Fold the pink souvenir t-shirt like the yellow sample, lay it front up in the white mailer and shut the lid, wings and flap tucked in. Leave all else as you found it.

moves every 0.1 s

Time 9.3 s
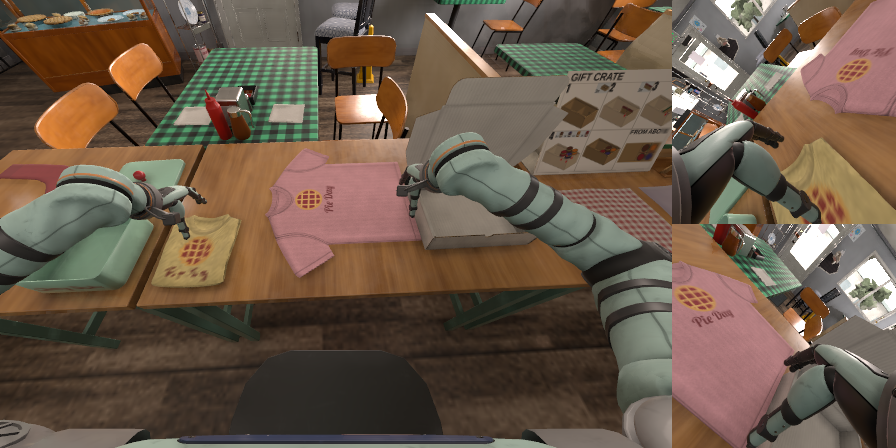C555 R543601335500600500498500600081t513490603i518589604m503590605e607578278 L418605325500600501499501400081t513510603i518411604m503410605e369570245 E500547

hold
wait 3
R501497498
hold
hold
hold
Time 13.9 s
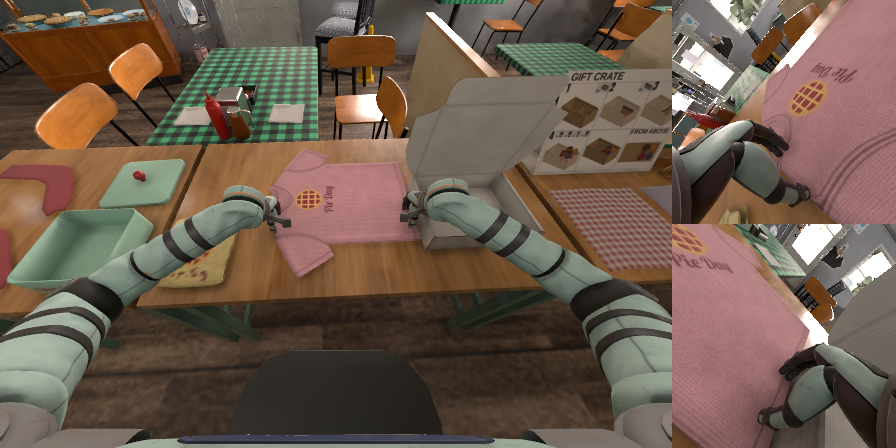C556 R553631344500600500498500600050t513508605i518570605m504571605e607591268 L457631340500600500501500400050t513492605i518429606m504429605e398595272 E500547

R500502499 L502502500
hold
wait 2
R500499499 L499499499
R500500499 L499500499
R500501499 L500501499
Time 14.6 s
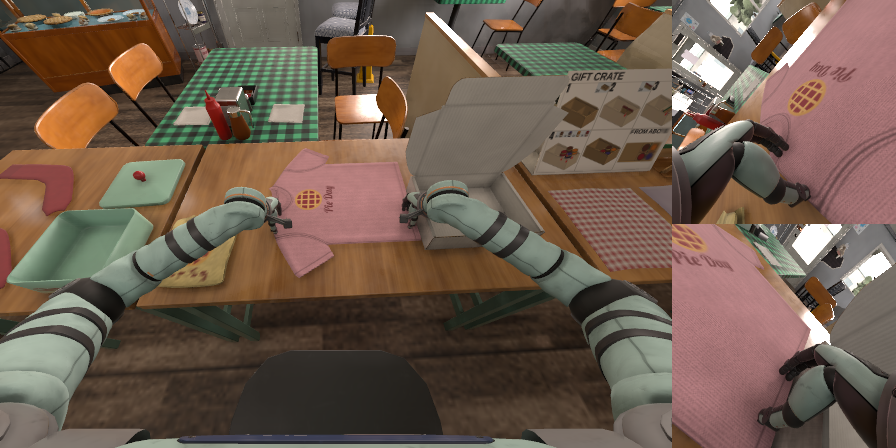C556 R553632344500600500498500600050t513508605i518570605m504571605e607591268 L458632340500600500501500400050t513492605i518429606m504429605e398595272 E500547

R500502499 L500502499
R500502499 L500501499
R500501499 L500501499
R500501499 L500501499
R500501499 L500501499
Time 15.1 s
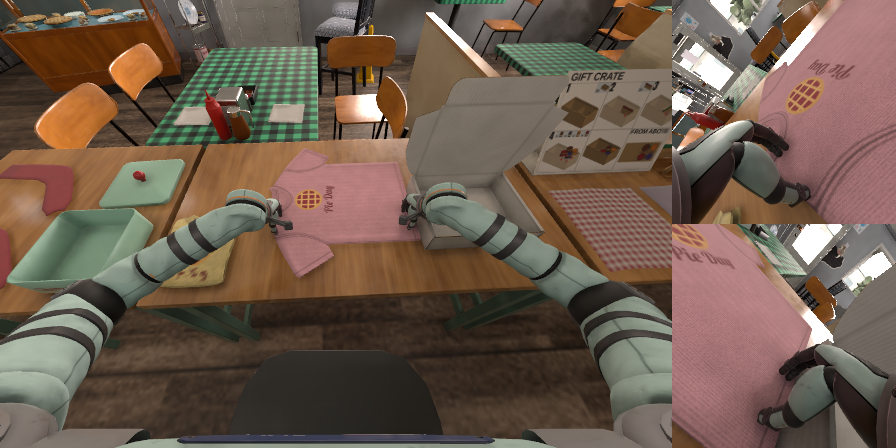C556 R553634344500600500498500600050t513508605i518570605m504571605e607592268 L458633340500600501501501400050t513492605i518429606m504429605e399596271 E500547

R500502499 L500502499
R500502499 L500502499
hold
R500502499m500499500
hold
L500502499
hold
Rt500499500
Lt499501500m500501501
Rm500499501
hold
Rt500503500i500496501m500497501 Lt500497500i500503500m500503501
Rt500505500i500495500m500495500 Lt500495500i500505500m500505500
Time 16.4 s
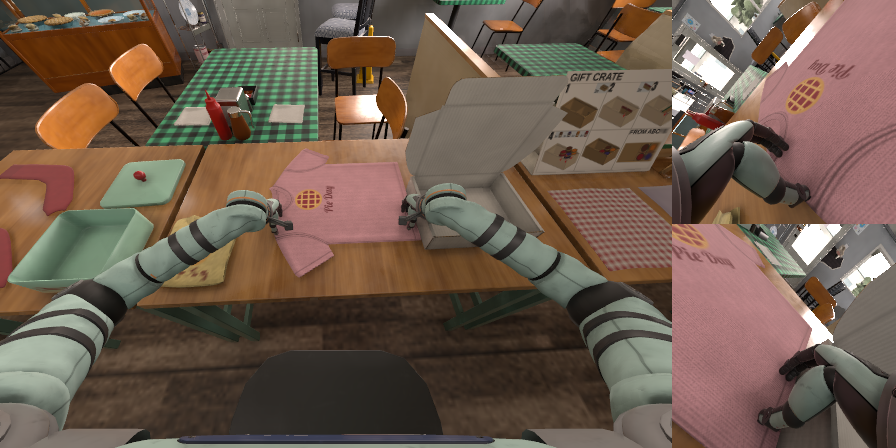C555 R553634344500600501498499600049t513508605i518570605m503571605e607592268 L458634341500600501501501400050t513492605i518430605m503430605e399596272 E500547

R500501499m500495500
Rt500505500i500495500m500495500 L500501499t500496500i500505500m500505500
R500502499i500495500m500495500 Lt500496500i500505500m500505500
Rt500504500i500495500m500495500 Lt500496500i500505500m500505500
Rt500504500i500495500m500495500 L500502499t500496500i500505500m500505500
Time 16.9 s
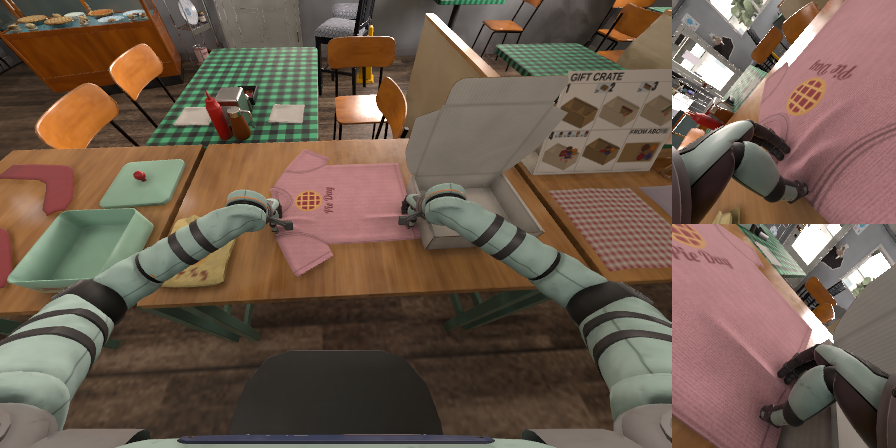C555 R553634344500600501498499600039t512513605i518564605m503564605e607592268 L458634341500600501501501400039t513487605i518436606m503436605e399596272 E500547

R501501499t500505500i500495500m500495500 Lt500496500i500505500m500505500
Rt500505500i500495500m500495500 Lt500495500i500506500m500505500
Rt500505500i500494500m500495500 Lt500495500i500506500m500505500
R500502499t500505500i500494500m500495500 Lt500495500i500506500m500505500
Rt500505500i500494500m500495500 L499501498t500495500i500506500m500505500
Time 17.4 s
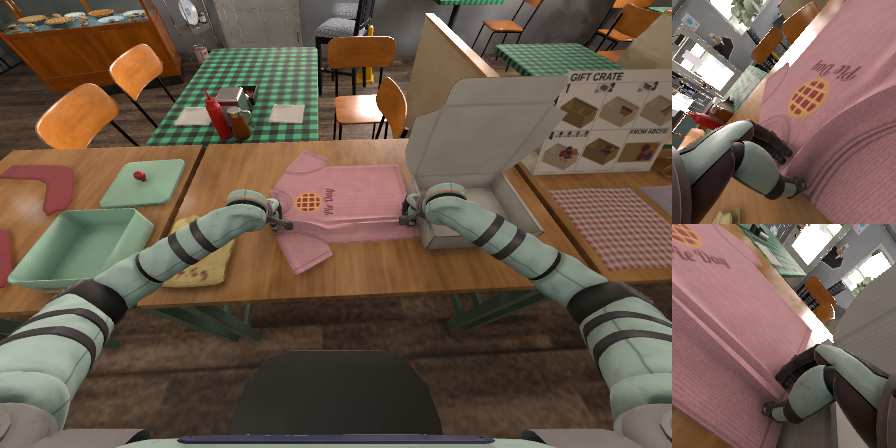C555 R553634344500600501498499600027t512517605i518557606m503557605e607592268 L458634341500600501501501400027t513483605i517442606m503443605e399596272 E500547

Rt500506500i500494500m500495500 Lt500494500i500506500m500505500
Rt500506500i500494500m500495500 L500502499t500494500i500506500m500505500
R500501499t500507500i500493500m500495500 Lt500494500i500507500m500505500
Rt500507499i500493499m500495500 Lt500494500i500507500m500505500
Rt500507499i500493499m500495500 Lt500494499i500507499m500505500
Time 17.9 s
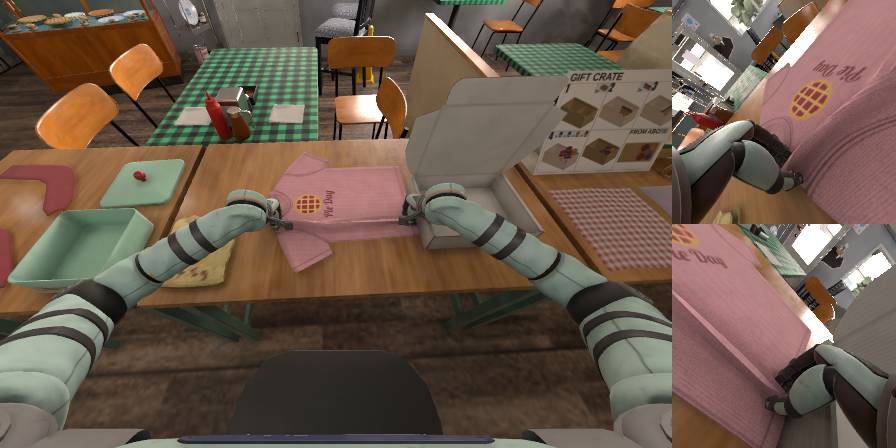C555 R553634344500600500498500600012t512524605i518548606m503549605e607592268 L458634341500600501501501400012t513475605i517451606m503451605e399596272 E500547

R501502499t500507499i500493499m500495500 Lt499493499i500508499m500505500
Rt500505500m500495500 L499501499t499494500i500507499m500505500
Rt500505500i500494499m500495500 Li500506499m500505500
Rt500501500m500495500 Lt500494500i500506498m500505500
Ri500496499m500494500 L500502499t500497499m500506499
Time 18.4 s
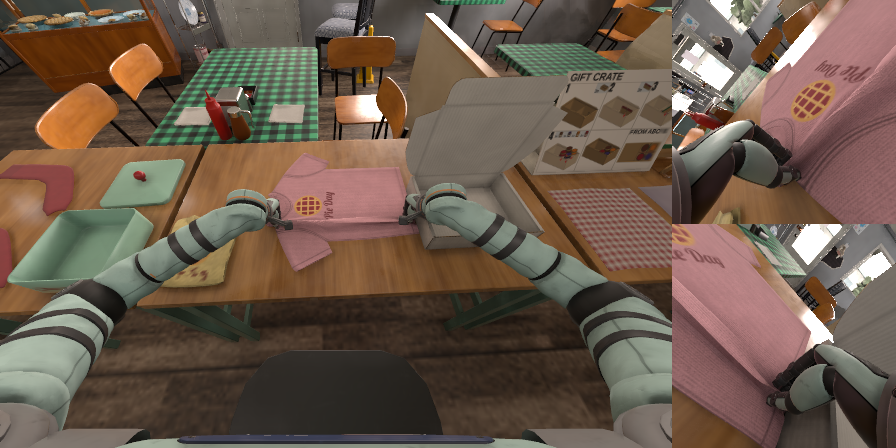C555 R553634344500600500498500600003t513527605i518543606m503543606e607592268 L458633341500600501501501400002t513471606i518457606m503457606e399596272 E500547

Rt500510497i499494498m500497499 Lt500489497i499507497m500504498
R500502499t502523492i498487494m500495496 Lt502477491i498515494m501507496
Rt503533485i497481490m501492494 Lt503467484i497521489m501510494
Rt504535483i497479489m501491494 Lt504466482i497523487m501511493
hold
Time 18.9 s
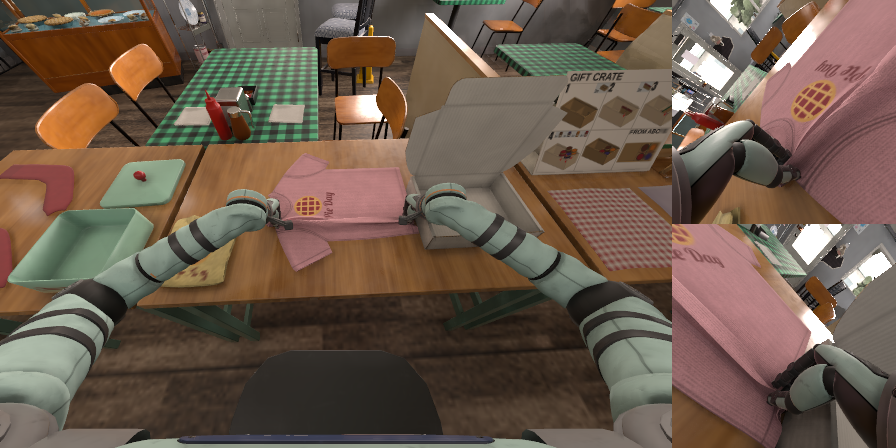C555 R553634344500600500498500600000t513529605i518541605m503540604e607592268 L458634341500600501501501400000t513470605i518457606m504458606e399596272 E500547

Li497523488
hold
Ri497479489m500490495 Lm501511494
Rt504534483
R500501499 L500501499
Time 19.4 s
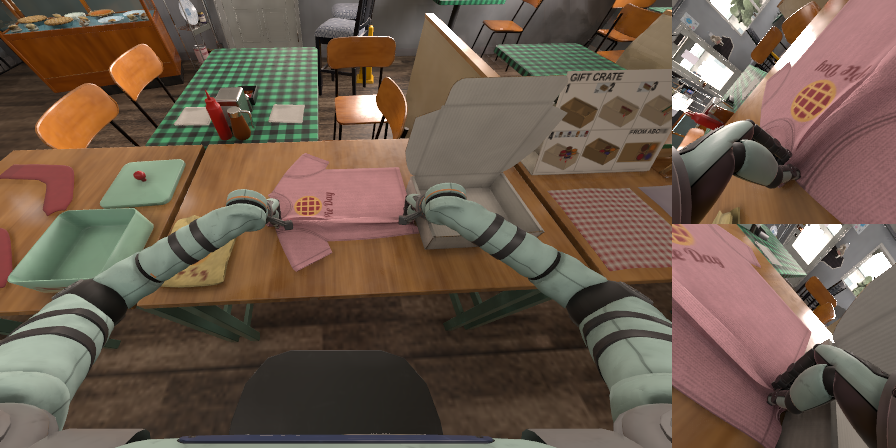C555 R553634344499600500498500600000t513529605i518541605m503540605e607592268 L458634341500600501501501400000t513470605i518457606m503458605e399596272 E500547

R500497499t504535483 L499497499
R500493500 L498493500
R499490500 L498490500
R498488499i497479488 L499488500
R498487500m502490494 L499488500
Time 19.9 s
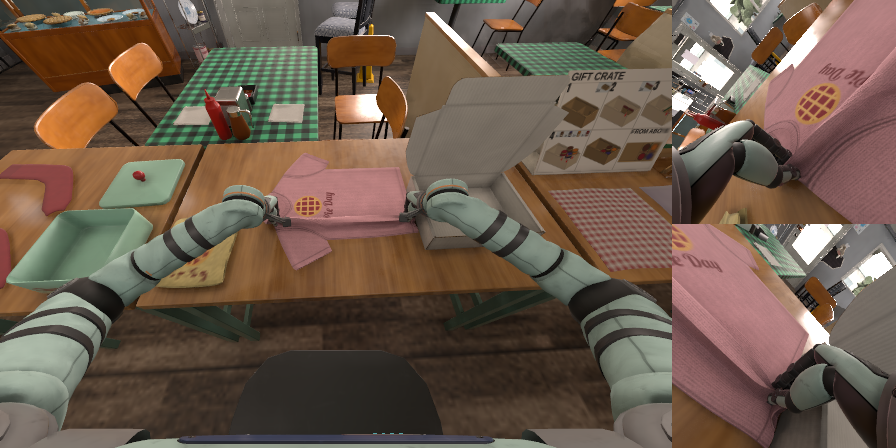C556 R552630344500600500498500600000t513529605i518541605m503540605e607591268 L457630340500600501501501400000t513470605i518457606m503458606e398595272 E500547

R498487501 L498488501
R498488501m502490494 L498487501
R498487501 L498487501
R498485501 L498486501
R498485501 L498485501
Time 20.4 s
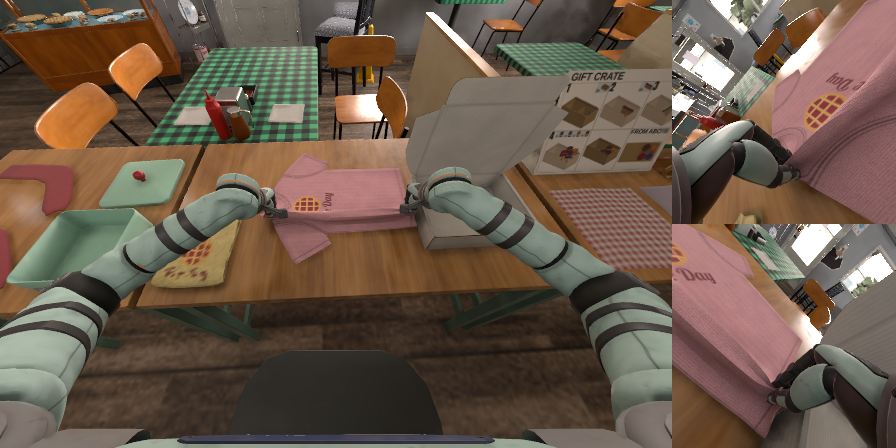C556 R551624345500600500498500600000t513529605i518542605m503540605e607589271 L456624342500600501501501400000t513470605i518458606m503458606e397592274 E500547

R498485502 L498486502
R498484503 L498486503
R498484504 L498485503
R498484504 L498484503
R498483504 L498484504
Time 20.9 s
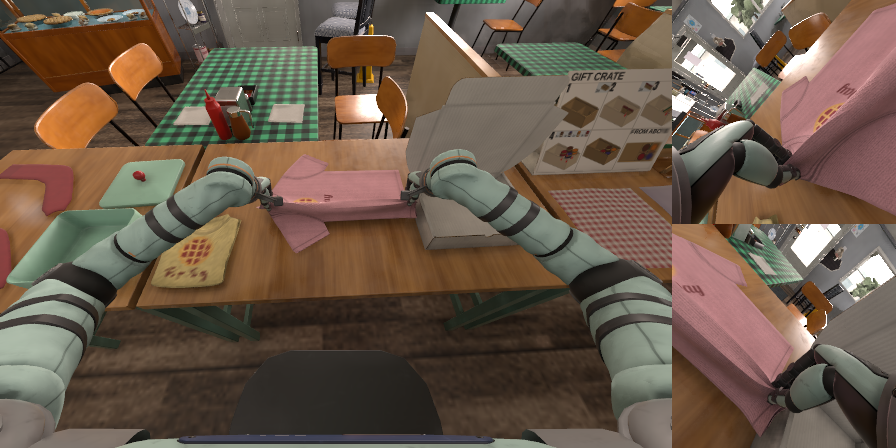C556 R550616347500600500498500600000t513529605i518542605m503540605e606585275 L455616344500600500501500400000t513470605i518458606m503458606e397589276 E500547

R498483505 L498484505
R498483505 L497484506
R497483505 L497483507
R498482507 L497482506
R498482508 L497481506
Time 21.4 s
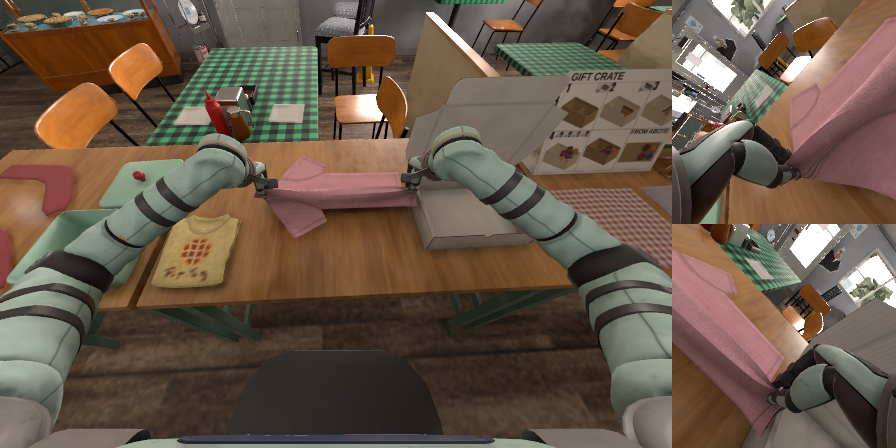C556 R549607351500600500498500600000t513529605i518542605m503540605e604581279 L454608347500600500501500400000t513470605i518458606m503457606e397584280 E500547

R498481507 L498481507
R498480507 L498481508
R497480508 L497480508
R496480508 L497479507
R497480508 L497479507
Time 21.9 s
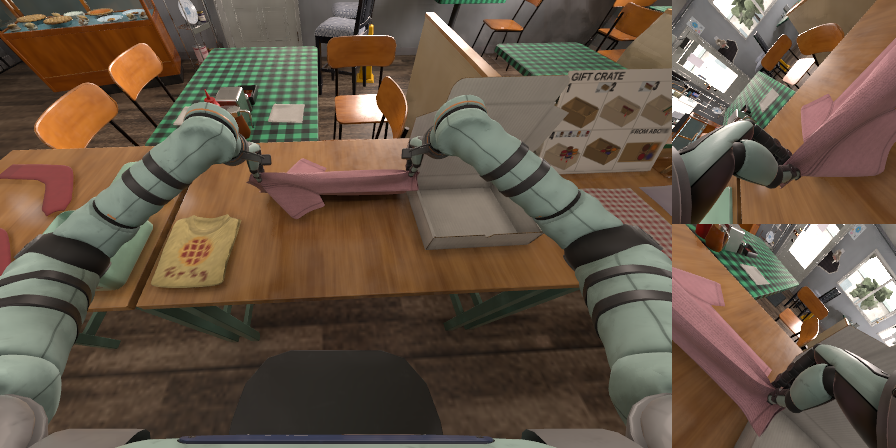C556 R548597356500600500498500600000t513529605i518542605m503540605e601575284 L452597352500600500501500400000t513470605i518458606m503457606e398578284 E500547

R499481508 L498480507
R499487505 L499487504
hold
hold
hold
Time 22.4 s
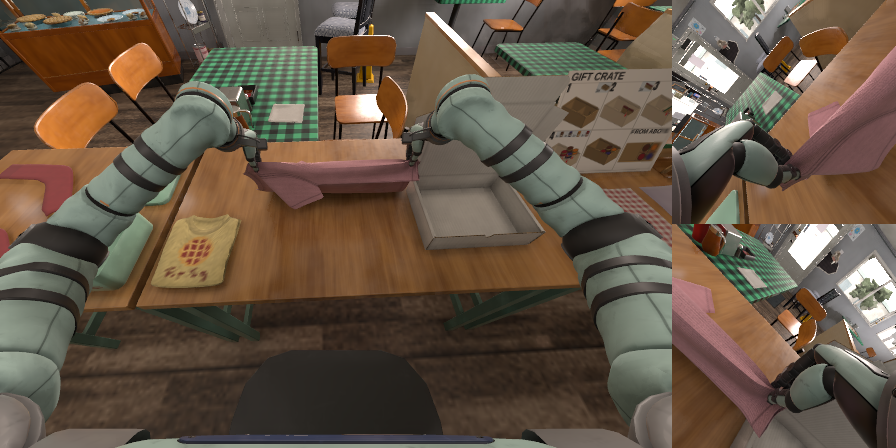C556 R547592358500600500498500600000t513529605i518542605m503540605e600572287 L452592354500600500501500400000t513470605i518458606m503457606e399575286 E500547

hold
hold
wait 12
R500501498505500500500 L499500498506500500500
R500504497511500501500 L499503498511499500500
R500505496513500501500 L499504497513499500500
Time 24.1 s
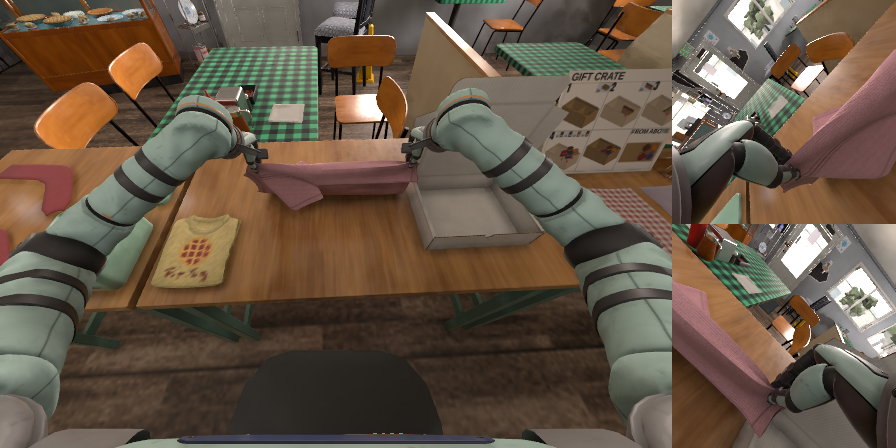C556 R547593358499599511498489599000t513530605i518542605m503540605e601575284 L452594354500599511502511401000t513470605i518458606m503457606e397577284 E500547

R500505496513500500500 L499504497513500500500
R500506497513500500500 L499505497513500500500
R500506497512499500500 L499506497513500501500
R500506497512500500500 L500506497513500501500
R499507497513500501500 L500507497513500500500
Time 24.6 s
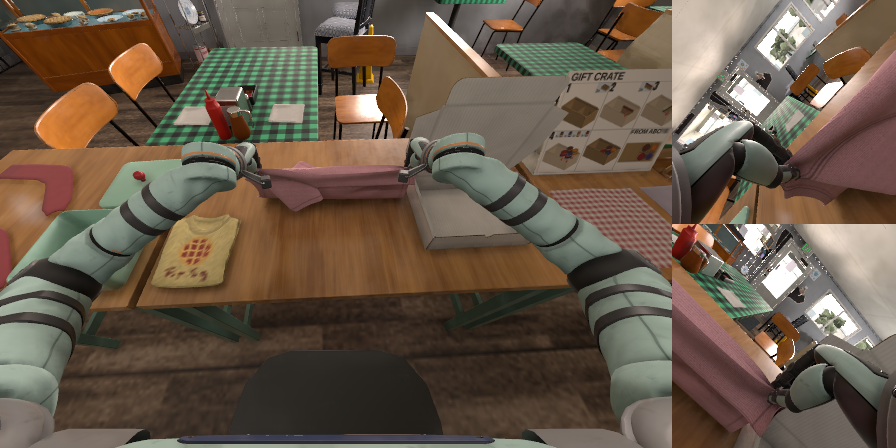C556 R547597358499594534498466594000t513530605i518542605m503540605e605583277 L451597354499594535502535406000t513470605i518458606m503457606e394585276 E500547

R500507496513500501500 L500507497513500500500
R501507495513500500500 L499507497512500500500
R500507494511500500500 L499507495510500500500
R499508492508500501500 L500507492508500500500
R499509490507500501500 L500508490507500500500
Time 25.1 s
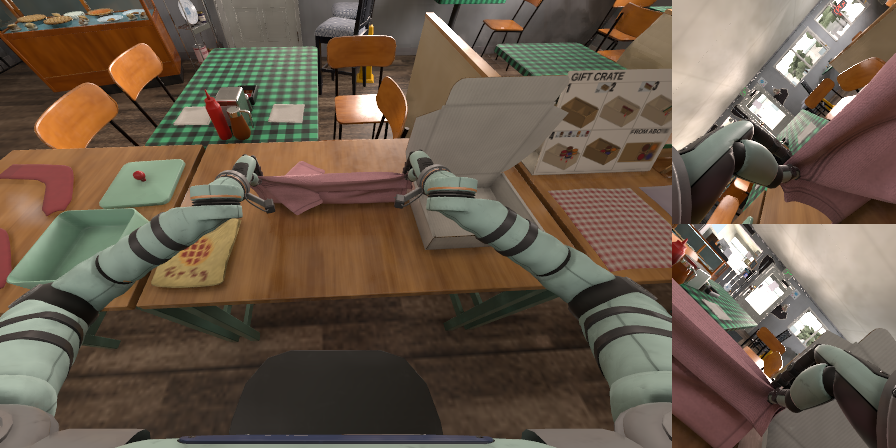C556 R547602356498585552498448585000t513530605i518542606m503540605e607591269 L451602352499585552502552415000t513470605i518457606m503457606e392592269 E500547

R500509488507500500500 L500509488507500500500
R500509485507500500500 L500510486507500501500
R501510484507500500500 L500510485507500501500
R501510485507500500500 L500509484507500500500
R500510486506500500500e503508486 L500509484507500500500e497508485
